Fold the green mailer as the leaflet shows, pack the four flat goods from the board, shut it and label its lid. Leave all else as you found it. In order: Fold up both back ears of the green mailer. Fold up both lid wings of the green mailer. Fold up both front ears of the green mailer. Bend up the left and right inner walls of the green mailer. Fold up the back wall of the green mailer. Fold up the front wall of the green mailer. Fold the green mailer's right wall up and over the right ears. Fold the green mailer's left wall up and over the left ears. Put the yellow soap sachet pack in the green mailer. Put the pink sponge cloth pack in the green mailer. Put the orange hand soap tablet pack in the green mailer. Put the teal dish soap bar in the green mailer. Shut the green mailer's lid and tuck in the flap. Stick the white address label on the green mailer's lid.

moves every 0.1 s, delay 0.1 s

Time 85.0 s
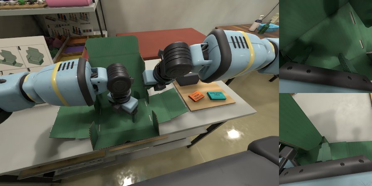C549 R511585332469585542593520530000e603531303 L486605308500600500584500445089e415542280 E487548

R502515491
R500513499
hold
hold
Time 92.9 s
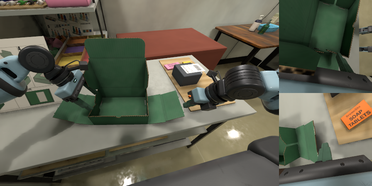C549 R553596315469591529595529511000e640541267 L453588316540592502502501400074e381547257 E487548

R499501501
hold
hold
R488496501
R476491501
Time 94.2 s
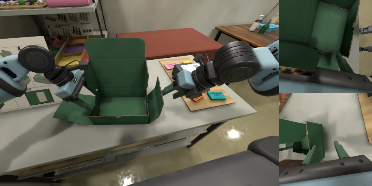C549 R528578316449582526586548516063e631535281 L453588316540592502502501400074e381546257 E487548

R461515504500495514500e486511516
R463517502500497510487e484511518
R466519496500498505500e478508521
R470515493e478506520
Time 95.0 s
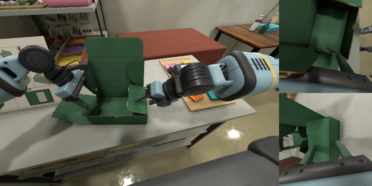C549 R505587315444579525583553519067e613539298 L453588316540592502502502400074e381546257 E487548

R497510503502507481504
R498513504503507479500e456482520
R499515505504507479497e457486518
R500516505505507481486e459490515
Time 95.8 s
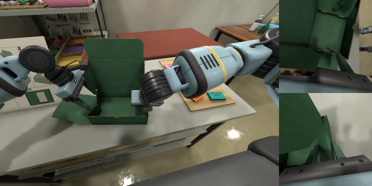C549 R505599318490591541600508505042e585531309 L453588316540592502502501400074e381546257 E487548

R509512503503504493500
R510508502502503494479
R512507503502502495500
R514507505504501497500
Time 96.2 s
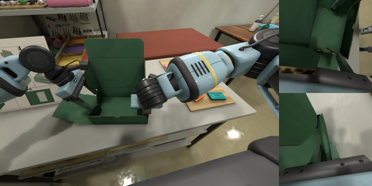C549 R507600319497589545600502502026e582532310 L453588316540591502502501400073e382546257 E487548

hold
R507510503
R506515502
R506519502
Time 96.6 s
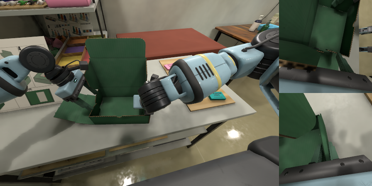C549 R509600319496587549600503502022e584532310 L453588316540591502502501400074e382546257 E487548

R506520502
R506520502
R505517502
R503515502498500497491
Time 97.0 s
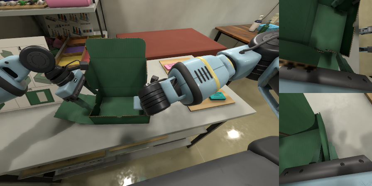C549 R509601320497587550600503501019e583533310 L453588317540591502502501400074e382547258 E487548

R503515501498500497500
hold
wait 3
R504505503498500498490
R505498503
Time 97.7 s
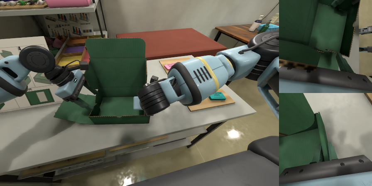C549 R509602319498587550600502501018e583533310 L453588316540592502502501400074e381546257 E487548

R505496504
R501497503501500499495
R500499502501500500495
R500500502501500501495
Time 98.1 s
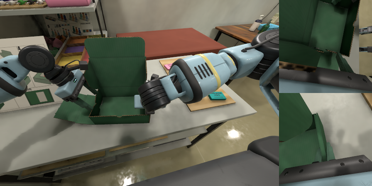C549 R511601320500588547600499501009e584532309 L453588316540592502502501400074e381546257 E487548

hold
hold
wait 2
R500503502501500500507
R500507502
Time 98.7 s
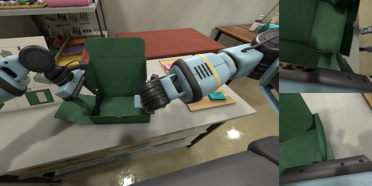C549 R511601320500588547600499502009e584532309 L453588316540592502502501400074e381546257 E487548

R500510502
R500513502
R500514502
R500512502501500500515
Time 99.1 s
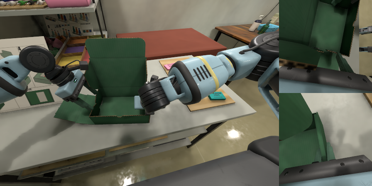C549 R511602320499588547600500502010e584534310 L453588316540592502502501400074e381546257 E487548

hold
R500509502502500500488
hold
hold
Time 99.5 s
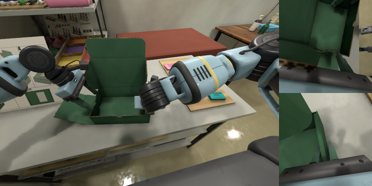C549 R511603320499588547600500502013e584534310 L453588316540592502502501400074e381546257 E487548

hold
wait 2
R501505503502500499495 L491494501498495502497
R502501504 L483479501497488502482
R501500504 L479475500497480501500
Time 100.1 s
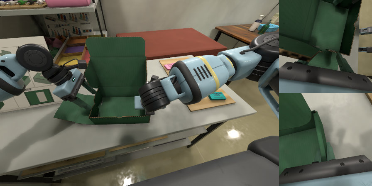C549 R511602319499589546600500502009e584534309 L451585316539592502508499400074e381546257 E487548

L477482496496475501466
R500500501502500500497 L475487495496472501500e485487480
R500500501501500500497 L475488496496472500460
R500501501501500500497 L475488495496472500467
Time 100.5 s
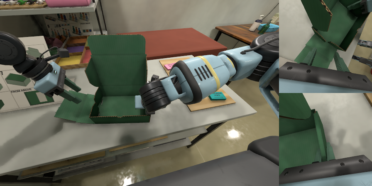C549 R511602320499588547600500502009e585534309 L441577315535593512544494410051e375540250 E487548

L477489495496474501500
R500501500501500500497 L485493497497483501500
R500501500501500500497
R500501500501500500497
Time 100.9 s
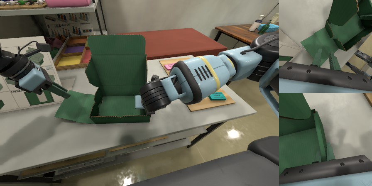C549 R511602320499588548600500502009e585534309 L433574313530594517569491429025e371538243 E487548

R500501500501500500497
R500501500501500500497
R500501500501500500497
R500501500501500500497
R500501500501500500497 L500501500
R500501500500500500497
R500501500500500500497
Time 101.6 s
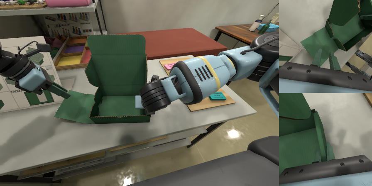C549 R511602320499588548600500502009e585534309 L433574313530594517569491428025e371538243 E487548

hold
hold
B501498500
B503493502
B507485505
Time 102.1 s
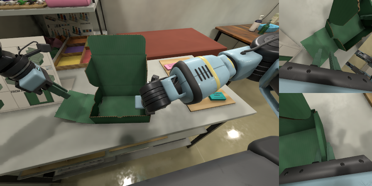C549 R511602320499588547600500502009e585534309 L433574313530594517569491428025e371538243 E487548

B510477508
B513472510
R501501502 B514469511
B515469511
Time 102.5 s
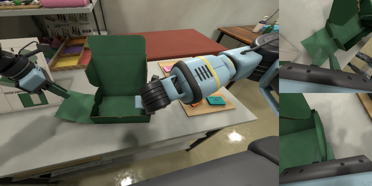C549 R511602320499588547600500502009e584534308 L433574313530594517569491428025e370538242 E487548

B514471510
B512474509
B509480507
B506487504
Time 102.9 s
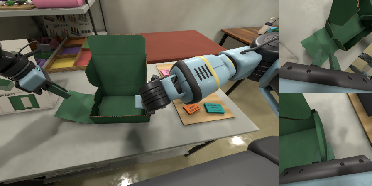C549 R511602320499588547600500502009e585534309 L433574313530594517569491428025e371538243 E487548

hold
hold
hold
hold
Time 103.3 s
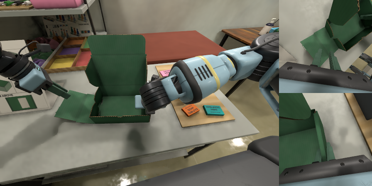C549 R511602320499588547600500502009e585534309 L433574313530594517569491428025e371538243 E487548

hold
R500500500500500500500 L509495511501490499492
L518490522501480499484
L522488526501477499500
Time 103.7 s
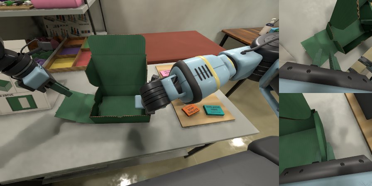C549 R511602320499588547600500502009e585534309 L435573316529593521576491435017e372537244 E487548

L521488526502477499490
R500500501 L519489525502476498500
L521489523501477498500e518487520
L528494509499479497500
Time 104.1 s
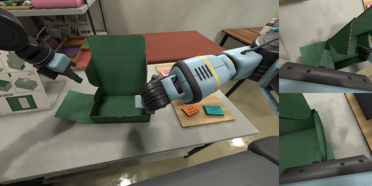C549 R511602320499588547600500502009e585534309 L444567327522592531593489466000e379534254 E487548

L536498494498482495500
L537500494498485494500
L533500501498487495500
L521500504498492497500
